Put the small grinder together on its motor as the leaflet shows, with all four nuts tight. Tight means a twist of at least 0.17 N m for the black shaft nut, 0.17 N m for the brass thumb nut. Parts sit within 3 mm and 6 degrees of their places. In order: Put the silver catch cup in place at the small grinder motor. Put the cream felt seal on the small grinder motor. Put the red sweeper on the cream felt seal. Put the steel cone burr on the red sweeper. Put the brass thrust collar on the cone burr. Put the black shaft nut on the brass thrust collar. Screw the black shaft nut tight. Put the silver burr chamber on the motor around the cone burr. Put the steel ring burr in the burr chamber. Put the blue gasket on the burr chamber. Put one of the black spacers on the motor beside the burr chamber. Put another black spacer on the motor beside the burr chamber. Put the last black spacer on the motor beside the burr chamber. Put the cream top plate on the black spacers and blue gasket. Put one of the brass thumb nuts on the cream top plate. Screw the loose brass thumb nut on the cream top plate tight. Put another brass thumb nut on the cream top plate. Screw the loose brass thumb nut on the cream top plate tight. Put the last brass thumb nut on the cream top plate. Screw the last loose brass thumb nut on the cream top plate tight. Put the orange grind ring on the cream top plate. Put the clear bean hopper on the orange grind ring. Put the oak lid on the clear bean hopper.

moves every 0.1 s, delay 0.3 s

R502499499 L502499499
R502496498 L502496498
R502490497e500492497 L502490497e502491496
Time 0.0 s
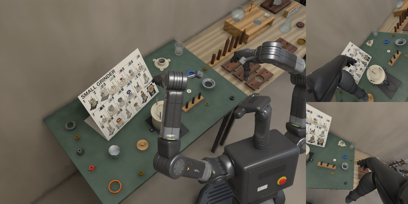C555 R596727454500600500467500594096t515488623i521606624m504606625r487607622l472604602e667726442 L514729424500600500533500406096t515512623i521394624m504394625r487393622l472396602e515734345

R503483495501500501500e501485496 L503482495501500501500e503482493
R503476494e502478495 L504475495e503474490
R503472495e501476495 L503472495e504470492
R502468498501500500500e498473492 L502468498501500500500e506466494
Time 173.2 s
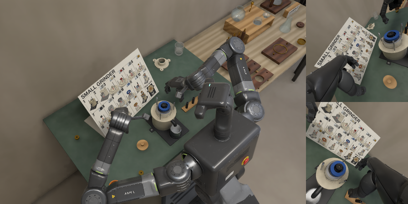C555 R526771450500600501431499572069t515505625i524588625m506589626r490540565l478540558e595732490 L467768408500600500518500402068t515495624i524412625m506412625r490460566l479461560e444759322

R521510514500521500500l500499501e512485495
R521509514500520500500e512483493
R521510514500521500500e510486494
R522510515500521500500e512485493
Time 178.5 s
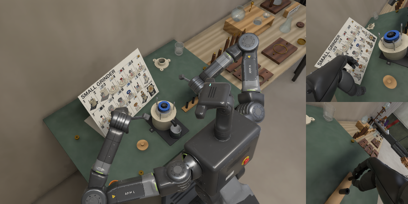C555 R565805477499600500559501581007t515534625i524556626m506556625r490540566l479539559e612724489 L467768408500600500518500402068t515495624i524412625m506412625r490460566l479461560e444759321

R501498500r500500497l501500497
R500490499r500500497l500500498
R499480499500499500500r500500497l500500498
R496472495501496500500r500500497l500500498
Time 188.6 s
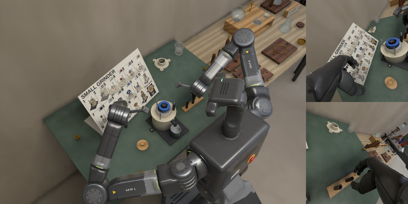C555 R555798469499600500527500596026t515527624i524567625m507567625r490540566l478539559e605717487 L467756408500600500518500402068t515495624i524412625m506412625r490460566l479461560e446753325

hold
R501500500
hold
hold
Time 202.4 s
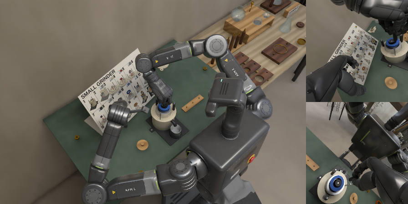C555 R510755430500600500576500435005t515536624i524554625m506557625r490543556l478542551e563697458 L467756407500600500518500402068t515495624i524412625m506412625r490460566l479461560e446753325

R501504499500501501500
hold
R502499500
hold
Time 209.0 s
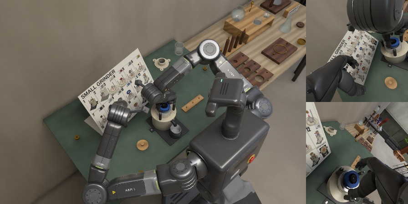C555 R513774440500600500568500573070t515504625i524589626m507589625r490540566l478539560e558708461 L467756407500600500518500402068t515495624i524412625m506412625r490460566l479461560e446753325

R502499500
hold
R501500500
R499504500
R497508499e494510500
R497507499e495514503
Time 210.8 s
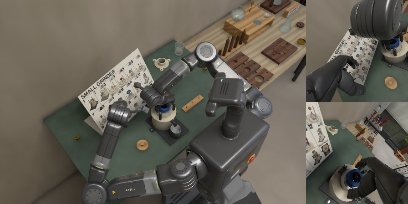C555 R511778439500600500568500573070t515504625i524589626m507589625r490540566l478539560e556714463 L467756408500600500518500402068t515495624i524412625m506412625r490460566l479461560e446753325

R498499497
R498499497
R499499499
hold
hold
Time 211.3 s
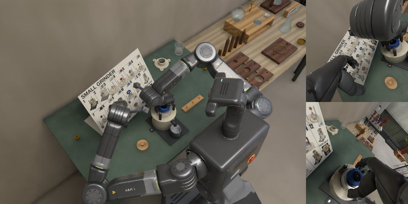C555 R510778439500600500568500573070t515504625i524589626m507589625r490540566l478539560e555714462 L467756407500600500518500402068t515495624i524412625m506412625r490460566l479461560e446753325

R503499501
R504499503
hold
hold
hold
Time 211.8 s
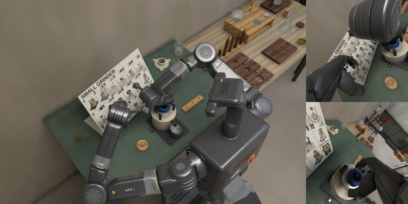C555 R510778439500600500568500573070t515504625i524589626m507589625r490540566l478539560e555714462 L467756407500600500518500402068t515495624i524412625m506412625r490460566l479461560e446753325

R502485505500498501500t500501500i500498500m500498500e505489499
R502472513500496501500t500503500e512473496
R502468531500492500500t501515499i499493500m500492499r500500498l501500498e523461497
R502476547500487500500t500500499i499500500m500499500r499500500l501500500e530461500
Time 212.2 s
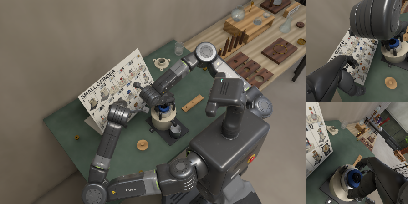C555 R511778440500600500568500573070t515504625i524589626m507589625r490540566l478539560e556714462 L467756408500600500518500402068t515495624i524412625m506412625r490460566l479461560e446753325

R502488559500484500500t500498500i500501500r500500501e531477510
R503500561501483500500l500500501e528495519
R502511560501483500500e524508524
R502517559501483500500
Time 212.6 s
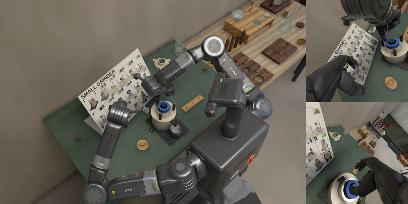C555 R511768450500600500560500580056t516513624i523584626m507584625r490540565l479539559e564701462 L467756407500600500518500402068t515495624i524412625m506412625r490460566l479461560e446753326

R502521559500483501500
R502522559500483501500
R502522559501484501500e521523523
R502521559501484500500
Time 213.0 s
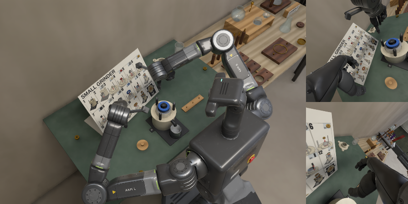C555 R511771473500600500540500591065t515507625i524587626m507587625r490540566l479539560e574702470 L467756408500600500518500402068t515495624i524412625m506412625r490460566l479461560e446753325

R502522559501483500500
R502521558501483501500
R502522558501484501500
R502522560500484501500
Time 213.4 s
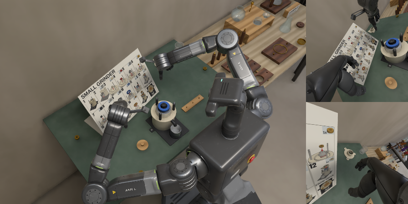C555 R512778494500600500522500598065t515507625i524587626m507587625r490540566l479539560e583710479 L467756407500600500518500402068t515495624i524412625m506412625r490460566l479461560e446753325

R502522559500484501500
R502522559501483501500
R501522558501483501500
R501522554501485501500
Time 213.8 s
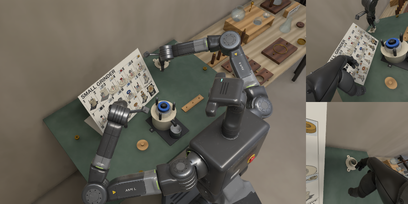C555 R512788519501600499497501600065t515507625i524587626m507587625r490540566l479539560e589718485 L467756407500600500518500402068t515495624i524412625m506412625r490460566l479461560e446753325

R501525539501489501500
R501527522501494501500
R500521508
R500510502500499501500
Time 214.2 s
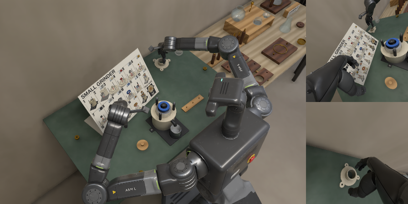C555 R512796542501600500475500597065t515507625i524587626m507587625r490540566l479539560e590729487 L467756408500600500518500402068t515495624i524412625m506412625r490460566l479461560e446753325

R500503500
hold
hold
hold
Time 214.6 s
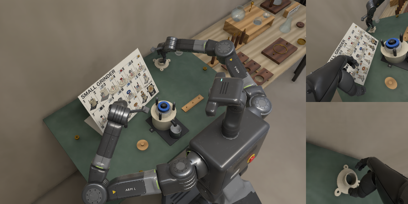C555 R512804548500600500469500595065t515507625i524587626m507587625r490540566l479539560e588735488 L467756408500600500518500402068t515495624i524412625m506412625r490460566l479461560e446753325

hold
hold
hold
R500499498
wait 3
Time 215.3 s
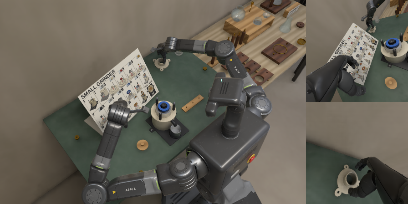C555 R512804548500600500469500595065t515507625i524587626m507587625r490540566l479539560e588736488 L467756408500600500518500402068t515495624i524412625m506412625r490460566l479461560e446753325

R500508500
R500517499
R500520499
R501514500
R501508500
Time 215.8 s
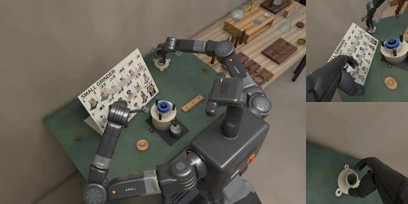C555 R512804548500600500469500595065t515507625i524587626m507587625r490540566l479539560e588736488 L467756408500600500518500402068t515495624i524412625m506412625r490460566l479461560e446753325

hold
R501500499
hold
hold
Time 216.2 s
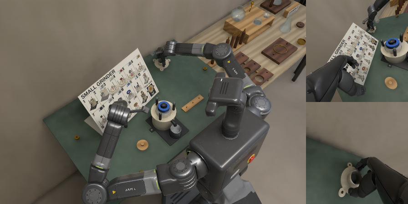C555 R512812548500600500469500595065t515507625i524587626m507587625r490540566l479539560e586740488 L467756408500600500518500402068t515495624i524412625m506412625r490460566l479461560e446753325

Rt500505500i500496500m500495500
hold
Ri500496500m500495500
Rt500504500i500495500m500495500
Rt500504500i500495500m500495500
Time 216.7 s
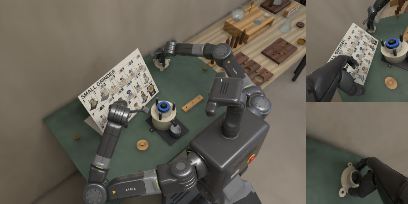C555 R512812548500600500469500595061t515509625i524585626m507584625r490540566l479539560e586740488 L467756408500600500518500402068t515495624i524412625m506412625r490460566l479461560e446753325

Ri500495500m500495500
Rt500504500i500495500m500495500
Rt500504500i500495500m500501500
Rt500499500i500495500m500501500
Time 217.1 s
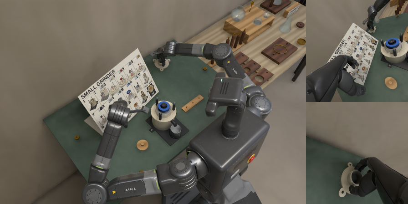C555 R512812548500600500469500595050t515514625i524579626m507578625r490540566l479539560e586740488 L467756408500600500518500402068t515495624i524412625m506412625r490460566l479461560e446753325

Rt500503499i500498499m500497499
Rt500509499i499496499m500494499r500500498l500500498
Rt501516498i499494499m500492498r500500497
Rl501500497
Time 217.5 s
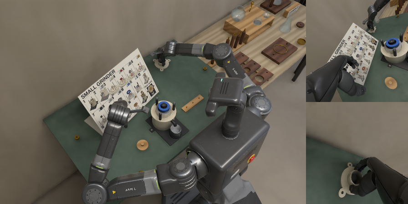C555 R512812548500600500469500595048t515514625i524575626m507578625r490540566l479539560e586740488 L467756408500600500518500402068t515495624i524412625m506412625r490460566l479461560e446753325

Rt501516498i499493499m499492499r500500497
Ri499492499r500500497l501501497
hold
Rm500492498r500500497l500500498
R501497499l500500498
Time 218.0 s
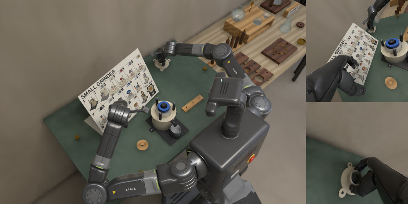C555 R512812548500600500469500595045t515516625i524575625m507576625r490540563l479539557e586740488 L467756408500600500518500402068t515495624i524412625m506412625r490460566l479461560e446753325

R501489497r500500497l500500498
R502477493500501500500
R501463484500502500500r499501498l500501498
R501455474500502500500e512465499
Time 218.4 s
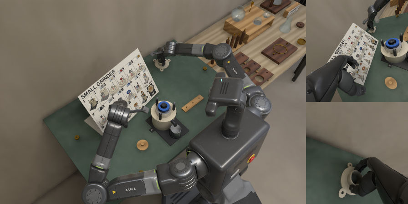C555 R512812548500600500469500595044t515516625i524574626m506575626r491540560l479540554e586740488 L467756408500600500518500402068t515495624i524412625m506412625r490460566l479461560e446753325

R501450467500503500500e513464498
R502449465500503500500r500501499l500501499e513464496
R501448465500503500500
R501448465500503500500 L501499500
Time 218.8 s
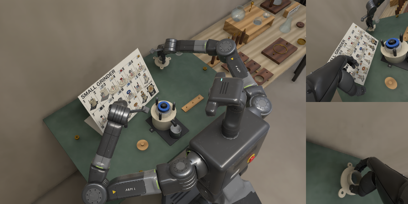C555 R512800542499600500471500596044t515516625i524574626m506575626r490541557l479541552e590731488 L467756408500600500518500402068t515495624i524412625m506412625r490460566l479461560e446753325

R501449466499503499500r500502499
R501450465499503499500
R501450462499503500500
R501454458499503500500
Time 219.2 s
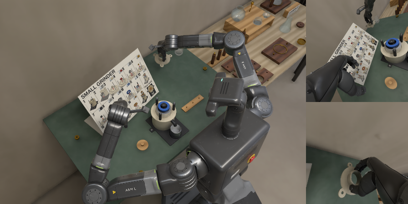C555 R512781529499600501475499597044t515516625i524574626m506575626r490542556l478542551e595718486 L467756408500600500518500402068t515495624i524412625m506412625r490460566l479461560e446753325

R501468451499504500500
R501484444499504499500
R501495440500505499500e492481487
R501498438500505500500
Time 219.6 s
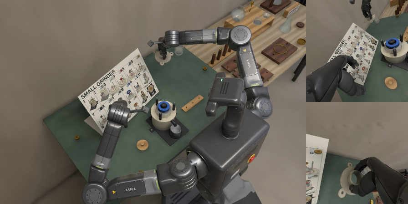C555 R512765517499600501479499598044t515516625i524574626m506575626r490543556l478542551e597707482 L467756408500600500518500402068t515495624i524412625m506412625r490460566l479461560e446753325

R501500439500505500500
R501500438499505500500
R501501438499505499500t500515498
R501500438499505499500
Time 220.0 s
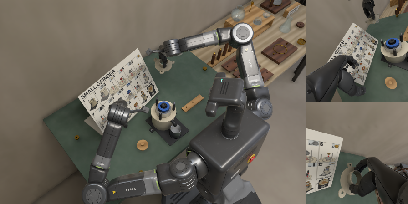C555 R512759496499600501484499599044t515516625i524574626m506575626r490543556l478542551e595700478 L467756408500600500518500402068t515495624i524412625m506412625r490460566l479461560e446753325

R502501438499505500500
R502500439499505500500e473487476
R502501440499505500500e472487473
R501502444500505500500
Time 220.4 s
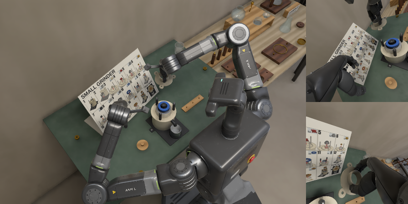C555 R512759469500600501492499600044t515516625i524574626m506575626r490543556l478542551e587695472 L467756408500600500518500402068t515495624i524412625m506412625r490460566l479461560e446753325

R501510458500504500500
R502517476
R502517490
R501509498499500500500
